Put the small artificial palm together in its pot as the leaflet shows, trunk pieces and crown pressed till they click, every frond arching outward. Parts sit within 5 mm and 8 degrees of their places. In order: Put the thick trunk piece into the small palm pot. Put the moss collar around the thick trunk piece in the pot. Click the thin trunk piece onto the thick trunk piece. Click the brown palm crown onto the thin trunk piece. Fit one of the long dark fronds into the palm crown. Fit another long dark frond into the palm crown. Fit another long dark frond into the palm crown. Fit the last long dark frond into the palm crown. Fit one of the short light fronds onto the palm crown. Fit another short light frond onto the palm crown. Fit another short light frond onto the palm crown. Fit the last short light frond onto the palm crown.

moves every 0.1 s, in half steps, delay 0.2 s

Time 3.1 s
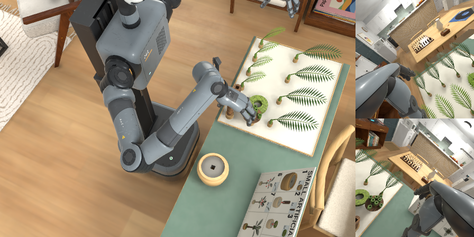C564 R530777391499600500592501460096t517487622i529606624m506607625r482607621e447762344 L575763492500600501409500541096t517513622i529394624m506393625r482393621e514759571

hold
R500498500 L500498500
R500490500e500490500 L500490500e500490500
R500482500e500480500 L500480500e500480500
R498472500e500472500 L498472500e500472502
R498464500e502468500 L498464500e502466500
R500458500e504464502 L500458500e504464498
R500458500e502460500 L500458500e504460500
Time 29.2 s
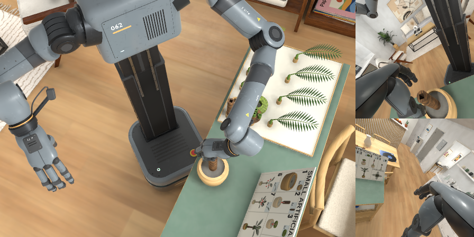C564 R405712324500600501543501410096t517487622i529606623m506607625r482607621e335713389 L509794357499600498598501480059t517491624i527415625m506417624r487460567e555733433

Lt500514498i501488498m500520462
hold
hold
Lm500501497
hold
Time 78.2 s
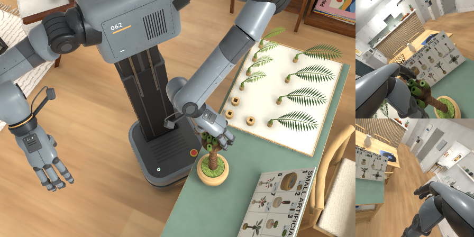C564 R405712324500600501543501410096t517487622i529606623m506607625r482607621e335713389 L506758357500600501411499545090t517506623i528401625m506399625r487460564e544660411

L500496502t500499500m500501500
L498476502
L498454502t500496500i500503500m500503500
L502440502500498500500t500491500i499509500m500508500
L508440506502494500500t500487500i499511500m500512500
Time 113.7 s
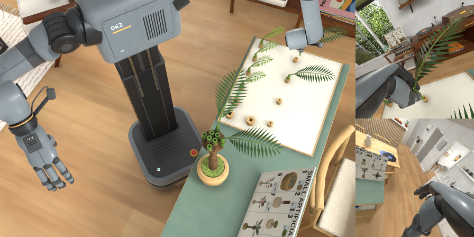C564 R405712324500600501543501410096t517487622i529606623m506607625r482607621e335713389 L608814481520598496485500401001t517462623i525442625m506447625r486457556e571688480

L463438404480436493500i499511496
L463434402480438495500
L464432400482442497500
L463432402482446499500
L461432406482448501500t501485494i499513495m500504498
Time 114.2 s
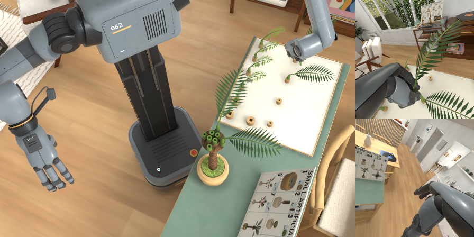C564 R405712324500600501543501410096t517487622i529606623m506607625r482607621e335713389 L599795453531595495546480413000t517460623i525441625m506449623r486457556e569680483

L461430408482450503500
L461428408482452505500
L461426408484452505500
L459426410484454507500
L457424409484458507500
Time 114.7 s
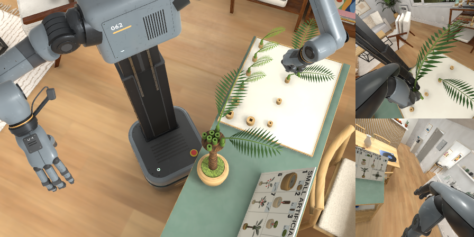C564 R405712324500600501543501410096t517487622i529606623m506607625r482607621e335713389 L590777431532595494577471444000t517460623i525441625m506449623r486457556e568678483

L457422413485458509500
L455420417485458511500
L453418417485460511500m500503499
L451418417487462511500
L448420419487462511500
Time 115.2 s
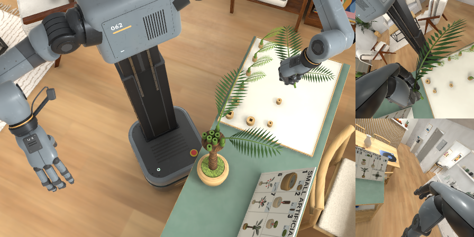C564 R405712324500600501543501410096t517487622i529606623m506607625r482607621e335713389 L578756407527596493595472484000t517460623i525441625m506449623r486457556e568675481

L442424421489462513500e501486480
L434428424491462516500
L426434428491462516500
L418446431493462514500
L410456433495464514500
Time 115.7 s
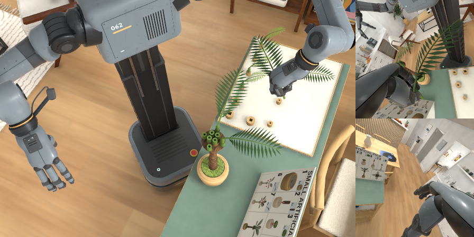C564 R405712324500600501543501410096t517487622i529606623m506607625r482607621e335713389 L562735385518598492596484521000t517460623i525441625m506449624r486457556e569673476

L401466436495466514500
L399476444497468512500
L399488452499468512500
L398502460499470514500e498492460
L400516470501470514500i499514494m500502499
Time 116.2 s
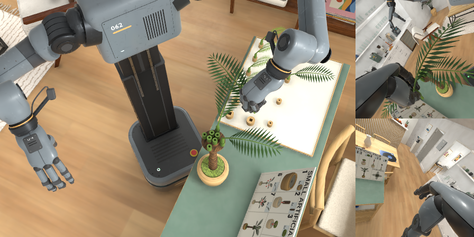C564 R405712324500600501543501410096t517487622i529606623m506607625r482607621e335713388 L536725368509599494585495552000t517460623i525441625m506449624r486457556e570672467

L403528481503470514500
L413540487503470514500
L426546492503470514500
L448546495503472514500
L466542498503478510500
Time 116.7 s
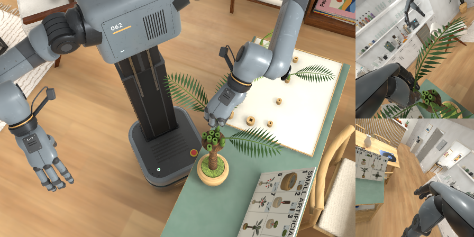C564 R405712324500600501543501410096t517487622i529606623m506607625r482607621e335713388 L509732362497600498567503574000t517460623i525441624m506448624r486457556e570670455

L482538501502486506500
L494532504t502488496i499513495m500501500
L500518504t502491497i499511496m500499501
L500506502
hold
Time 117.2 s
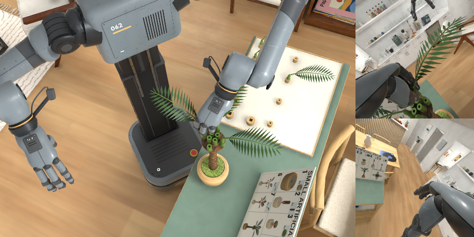C564 R405712324500600501543501410096t517487622i529606623m506607625r482607621e335713388 L502741362490600500555506583000t517461623i525441624m506448624r486457556e569671450

Lt501490497
L500500500500498500500
L500504500
L502508500498498500500
L502508500498496500500
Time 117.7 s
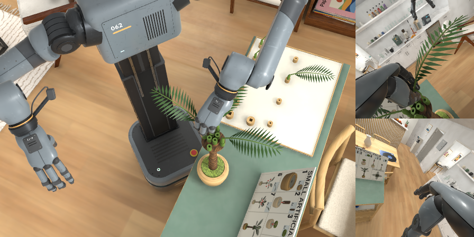C564 R405712324500600501543501410096t517487622i529606623m506607625r482607621e335713388 L502742362490600499555506583000t517461623i525441624m506448624r486457556e569671450

L500508500498496500500
L498510500
L500510500500498500500
L502510498
L500510498
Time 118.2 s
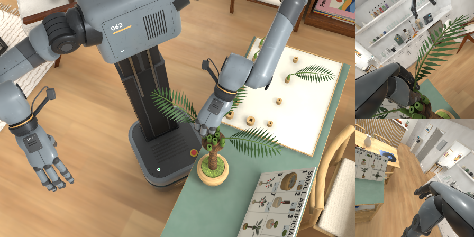C564 R405712324500600501543501410096t517487622i529606623m506607625r482607621e335713388 L502744361490600498553507585000t517461623i525441624m506448624r486457556e569671450

L500510500
L500512502t502489496
L500516502t502487495i499512495m500501500
L500520500t502485495i499513495
L502524498m500501500
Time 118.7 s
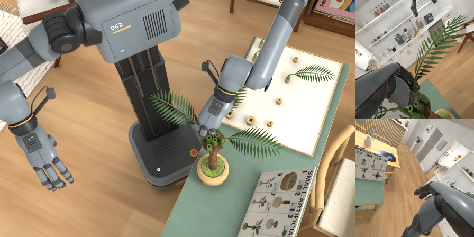C564 R405712324500600501543501410096t517487622i529606623m506607625r482607621e335713388 L502746361490599497552508585000t517461623i525441624m506448624r486457556e569672449

L502514496t501490497i499511496m500499500
L500510500
L500510502t502488496
L500508500t502486495i499512495m500501500
Lt502490496i499511496m500500501
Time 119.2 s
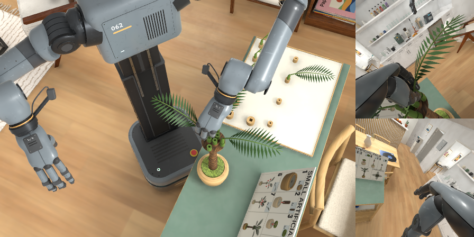C564 R405712324500600501543501410096t517487622i529606623m506607625r482607621e335713388 L502750362490600498552507585000t517461623i525441624m506448624r486457556e569673448

Lt502489496
Lt502487495i499512496
Lt501489497i499509497m500500499
Lt500496499i500503499m500500499
Lt500501500i500499500m500499500
Lt500502500i500499500
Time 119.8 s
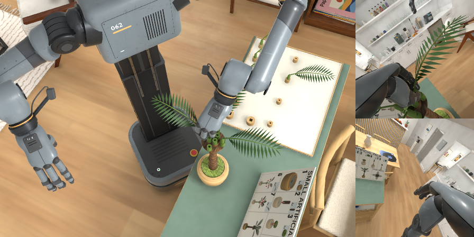C564 R405712324500600501543501410096t517487622i529606623m506607625r482607621e335713388 L502751362490600498552507585000t517461623i525441625m506449624r486457556e569673448

Lt500502500i500498500m500497501
Lt500502500i500498500m500496501
Lt500502500m500495501
Li500498499m500495501
Li500499500m500494502
Lm500494502
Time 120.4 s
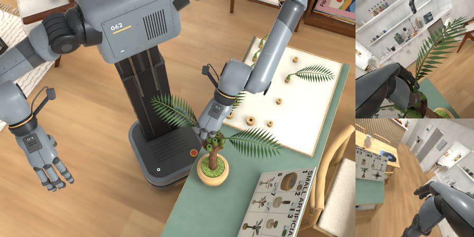C564 R405712324500600501543501410096t517487622i529606623m506607625r482607621e335713388 L502751362491600498552507585005t517465623i525437625m506448623r486457556e570673448

Lt500502500i500498500m500491502
L498498498t500504500i500497500m500485502r500501504
L498494498t500503500i500499500r500501505
L498490498t500507500i501494500m500481502r500501505
L498490498t500507500i501494499m500482501r500501505
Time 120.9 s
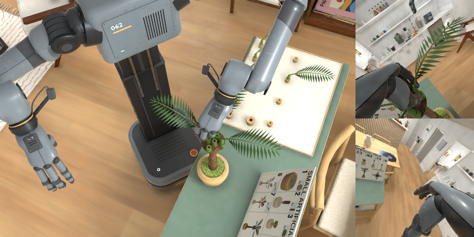C564 R405712324500600501543501410096t517487622i529606623m506607625r482607621e335713388 L502751362490600498552507585012t517467623i525434625m506443623r486457557e570673448

L498496500i500496500m500493500r500501505
L500498500i500501500m500504500r500501504
Li500504500m500508500r500501503
hold
L502496500
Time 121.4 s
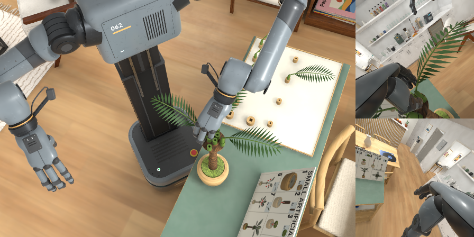C564 R405712324500600501543501410096t517487622i529606623m506607625r482607621e335713388 L502749361491600498552507585030t517475623i526429625m506427625r487459566e569673448

L506476496
L510454493
L516438493
L520434493t500501500i500499500m500499500
L522442497498506496500
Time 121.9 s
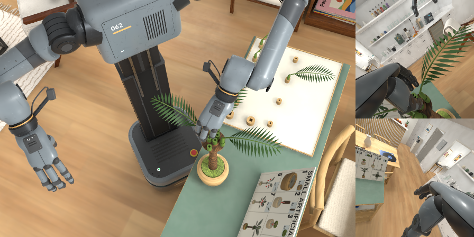C564 R405712324500600501543501410096t517487622i529606623m506607625r482607621e335713388 L503744360490600498552507585027t517475623i525432624m506431625r487460567e569672450

L526454501496512494500e499486522
L540462506497518488500e501492524
L557468511495522484500e502500532
L573478518495526480500e502502536
L583486525497526480500
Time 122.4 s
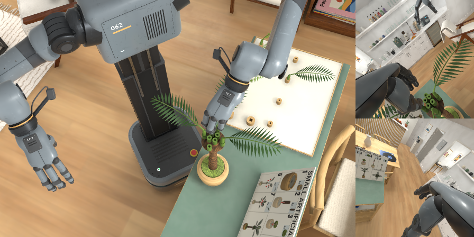C564 R405712324500600501543501410096t517487622i529606623m506607625r482607621e335713389 L511729360496600496559506580029t516476623i526431624m506430625r487460567e569669456

L591496529499526480500
L592506533501528478500
L594516535503528476500
L594528537503528476500
L592542545505532478500
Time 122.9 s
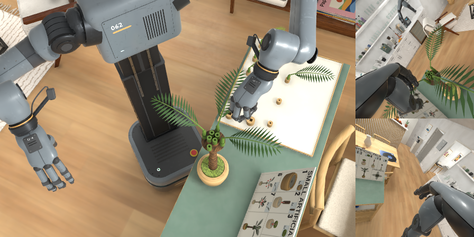C564 R405712324500600501543501410096t517487622i529606623m506607625r482607621e335713389 L534726367513599492578495563029t516476623i526431624m506430625r487460567e570670467

L585552553509536478500
L573564558511540477500
L561570562513544477500
L552574565515546479500
L548578571517550481500
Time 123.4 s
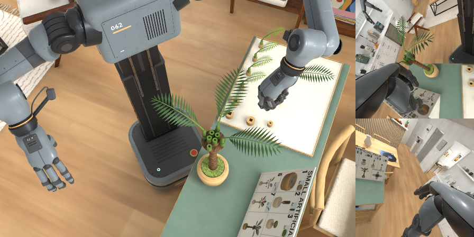C564 R405712324500600501543501410096t517487622i529606623m506607625r482607621e335713389 L559738380531595490590474534029t516476623i526431624m506430625r487460567e569672474

L544582577519552483500
L540582580521554487500
L539582582521556489500
L543580583521558489500
L541582586523558491500
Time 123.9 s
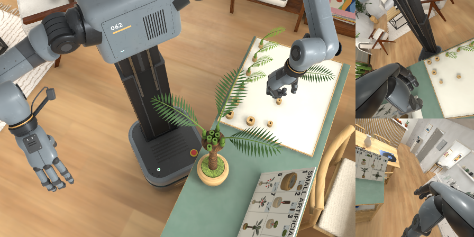C564 R405712324500600501543501410096t517487622i529606623m506607625r482607621e335713389 L572760400540591488589458484029t516476623i526431624m506430625r487460567e569675478

L539582588524560495500e502508496
L537582590526560497500
L537578588526562497500
L535574588526562499500
L531568586526562503500
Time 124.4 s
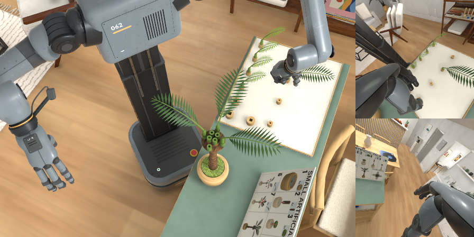C564 R405712324500600501543501410096t517487622i529606623m506607625r482607621e335713388 L583782423538591485562463431029t516476623i526431624m506430625r487460567e570678478

L527568584526562505500
L526566580524562505500
L522562573524562507500
L516560567524562509500
L511560559521560511500e507524478
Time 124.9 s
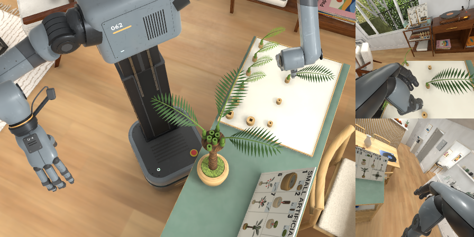C564 R405712324500600501543501410096t517487622i529606623m506607625r482607621e335713388 L591802446526596488512484402029t516476623i526431624m506430625r487460567e571683477

L507558552521558511500e505526476
L506550536515550511500e505528476
L503540520510540509500
L503534510506522504500
L506532502502508500500
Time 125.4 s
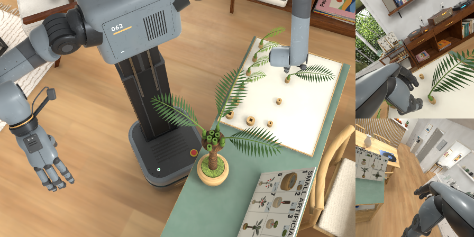C564 R405712324500600501543501410096t517487622i529606623m506607625r482607621e335714388 L593818462511599497459502409029t516476623i526431624m506430625r487460567e573690472

L504518498
L500506498500500500500
hold
hold
L508518498t501498500m500501500
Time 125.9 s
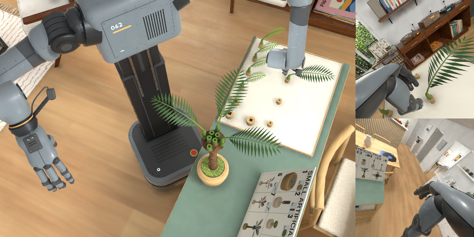C564 R405712324500600501543501410096t517487622i529606623m506607625r482607621e335713389 L593825463508600498449503414029t516476623i526431624m506430625r487460567e573695468

L514538495t501494499i500502500m500503499r500500498
L514546493t500498500i500501500m500501500r500500499
L512542493t500501500r500500501
L508534496r500500501
L504524500
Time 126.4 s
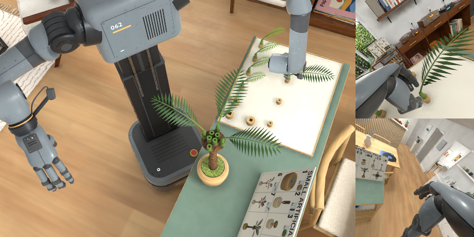C564 R405712324500600501543501410096t517487622i529606623m506607625r482607621e335713389 L596832462509600499449503414024t517473623i525432624m506432624r487460566e573701464

L502512500
hold
hold
Lt500498500i500502500m500503500
Lt500495500i500504500m500505500
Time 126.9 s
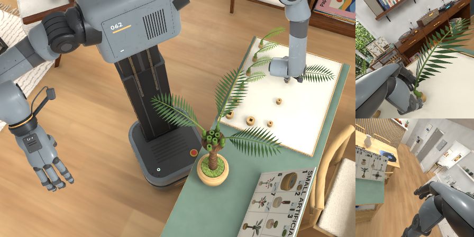C564 R405712324500600501543501410096t517487622i529606623m506607625r482607621e335713389 L597837462509600498449503414027t517475623i525432624m506432625r487460567e573706462

Lm500505500
L500500500t500496500i500504500m500505500
Lt500497500i500504500m500505500
Lt500497500i500504500m500505500
Lt500497500i500504500m500505500
Lt500496500i500505500m500505500
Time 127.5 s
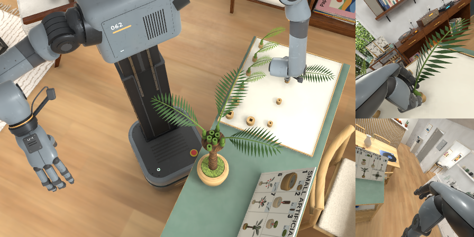C564 R405712324500600501543501410096t517487622i529606623m506607625r482607621e335713389 L597837462509600498449503414016t517470623i525437624m506439625r487460567e573706462

Lt500496500i500505500m500505500
Lt500496500i500505500m500505500
Lt500496500i500501500m500500499
Lt500495498i500503499m500503498r500500499
Lt501488495i500506497m500506496r500500497
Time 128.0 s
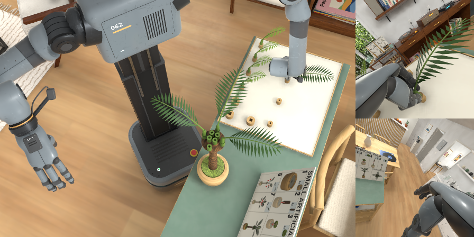C564 R405712324500600501543501410096t517487622i529606623m506607625r482607621e335713389 L597837462509600499449503414005t517466624i524443625m506445625r487460567e573706462

Lt501489496m500507497
L500498500r500500497
L500488500i499506498r500500497
L500478500r500500497
L502470500r500500497
L502466500
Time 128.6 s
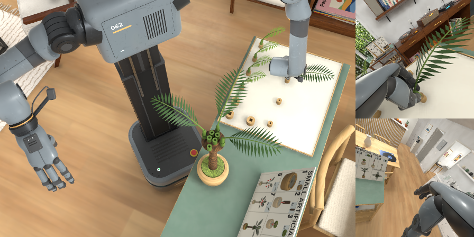C564 R405712324500600501543501410096t517487622i529606623m506607625r482607621e335713389 L597835462509600498449503414003t517464623i524443624m506445624r487460562e573705462

L502468500t501489497r500500497
L500474500
L500484498
Lr500499499
hold
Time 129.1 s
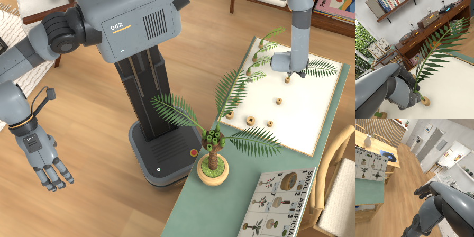C564 R405712324500600501543501410096t517487622i529606623m506607625r482607621e335713389 L597827462509600498449503414003t517464623i524443624m506446624r487460558e573698466

hold
L500482496502500500500i499507498r500499499
L499460488504502502500
L490438465508504506500
L479426443512504509500t501489496r500499499
L470420422511506511500t501487495i499508497m500507497
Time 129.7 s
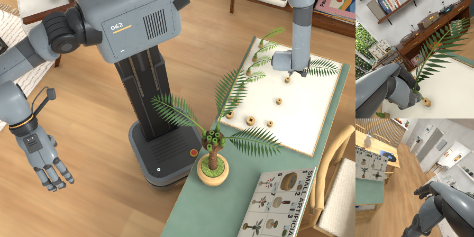C564 R406712324500600501543501410096t517487622i529606623m506607625r482607621e335713389 L598823460508600500449504414003t517463623i524443625m506446624r487458557e573694468

L465422408507510512500t502485494i499509496r500499500e497462488
L465424402503512514500t502485494i499510496m500508496
L466424400501512514500
L465422402499514512500
L465422406497516512500
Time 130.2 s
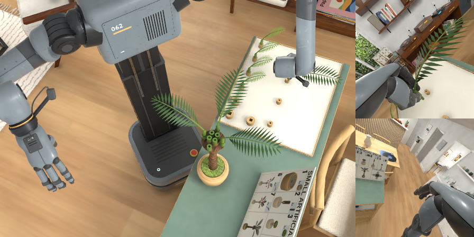C564 R405712324500600501543501410096t517487622i529606623m506607625r482607621e335714388 L589802440498600507442504419002t517463623i524443624m506446624r486457556e572684468

L461420410495516512500
L455420411495518512500
L453416411493520510500
L451414413492520508500
L448414419492522506500
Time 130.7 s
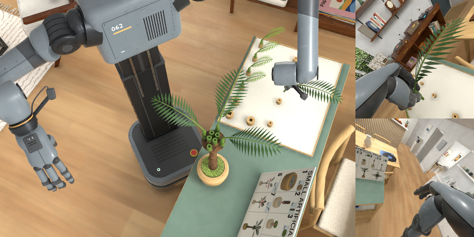C564 R405712324500600501543501410096t517487622i529606623m506607625r482607621e335714388 L579780414488599505431495428001t517463622i524443625m506447624r486457557e572678464

L446414425492524506500
L446416427490526503500e493470476
L442416429488528503500m500506497
L436416428488530501500t501488496i499509497m500505498
L430416430488532497500t501491497i499508497m500503498
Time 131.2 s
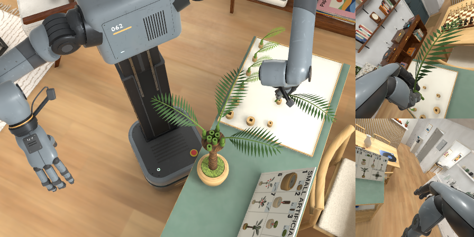C564 R405712324500600501543501410096t517487622i529606623m506607625r482607621e335713388 L564757392483599500417486446001t517463622i524443625m506447624r486457557e570672458

L424420434488534495500
L419426437488536495500
L413434439486540493500m500504499e479468455
L407444441486544491500t501490497e473468448
L397462442488548491500e469476438
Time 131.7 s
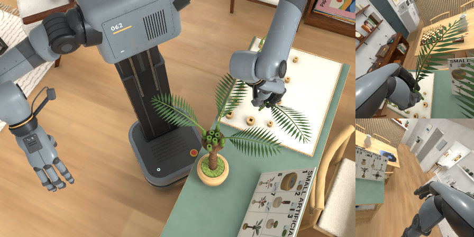C564 R405712324500600501543501410096t517487622i529606623m506607625r482607621e335713388 L545734373485599494404484476002t517463623i524443625m506447624r486457557e567665448

L391484442491550489500m500503498e466484430
L391510444491554487500t502488496m500504498e458490424
L399536448493554486500t502486495i499509496
L420552459497548484500t502484494i499510496m500505497
L446558471499540486500
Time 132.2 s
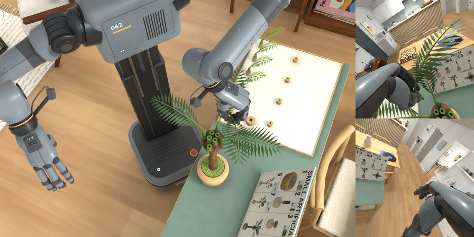C564 R405712324500600501543501410096t517487622i529606623m506607625r482607621e335713388 L517727357491599490403494523002t517464623i524443625m506447624r486457557e558659430

L473552482499524490500i499511496m500506497
L490540493500510496500t502485495
L500522500500504500500t502488496i499510496m500504498
Lt501490497i499509497m500503499
hold
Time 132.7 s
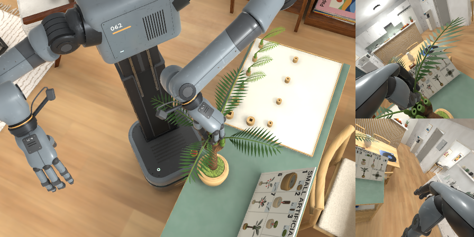C564 R405712324500600501543501410096t517487622i529606623m506607625r482607621e335713388 L504740350500600491414504551001t517463622i524443624m506447624r486457557e550662416

L500500502
hold
L500506502500500498500
L500510502500502496500
L498510502498504496500
